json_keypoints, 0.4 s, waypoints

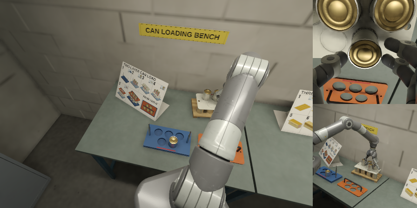R 532 -511 164, -1 0 -100, -39 -92 0, 58, tips 0 -42 175, 30 40 178, 0 40 178, -30 121 161. Base. Camera 14 134 928, 62 -18 -76, -28 -96 0
{"arm": {"points": [532.8, -511.0, 284.0, 546.8, -475.1, 163.8, 516.6, -547.2, 164.2], "thumb": [0.0, -42.0, 175.5], "index": [30.3, 40.0, 177.9], "middle": [0.0, 39.5, 178.3], "ring": [-30.3, 120.6, 160.6]}, "base": [0.0, 0.0, 0.000]}

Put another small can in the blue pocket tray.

{"arm": {"points": [531.8, -510.6, 278.9, 541.7, -485.2, 158.7, 520.2, -536.7, 159.0], "thumb": [0.0, -32.5, 174.5], "index": [30.3, 29.0, 176.9], "middle": [0.0, 31.2, 176.3], "ring": [-30.3, 123.0, 158.3]}}
